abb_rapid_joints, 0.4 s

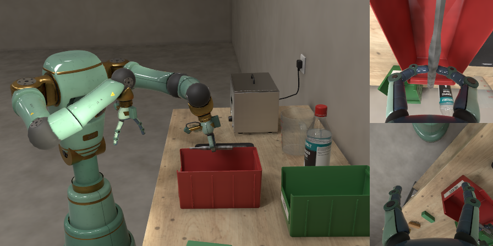R joints 83 19 -63 105 86 -115 -8, 357 -14 1094, 0 0 -100, 0 100 0, 83, tips 0 -50 96, 0 49 97. L joints 88 20 -72 58 63 -98 -13, 547 145 1056, 17 16 -97, -70 72 0, 8, tips 0 11 84, 0 -8 85. Torso joints 430. Camera 1273 -592 1562, -70 61 -38, 67 74 -5
T_ROB_R: MoveAbsJ [83.3,19.4,-62.8,104.8,86.4,-115.5,-7.7], vmax, fine, tool0;
T_ROB_R: g_MoveTo 83.2;
T_ROB_R: Set_thumb [0.0,-49.5,96.5];
T_ROB_R: Set_index [0.0,49.0,96.9];
T_ROB_L: MoveAbsJ [88.3,20.4,-71.8,57.8,63.5,-98.3,-12.8], vmax, fine, tool0;
T_ROB_L: g_MoveTo 7.7;
T_ROB_L: Set_thumb [0.0,11.0,84.4];
T_ROB_L: Set_index [0.0,-7.6,84.7];
Set_torso [430.0];

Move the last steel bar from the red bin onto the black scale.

T_ROB_L: MoveAbsJ [83.9,37.9,-68.7,76.9,65.8,-100.6,-12.2], vmax, fine, tool0;
T_ROB_L: g_MoveTo 0.0;
T_ROB_L: Set_thumb [0.0,4.6,80.8];
T_ROB_L: Set_index [0.0,1.8,79.3];
